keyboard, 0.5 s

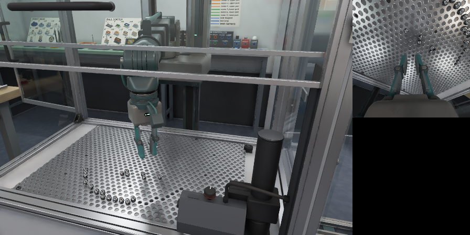R -76 328 555, 0 100 1, -91 0 -42, 19. Camera 382, 0 39 92, 100 0 0

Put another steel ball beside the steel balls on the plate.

> a2 r3 s38 q21
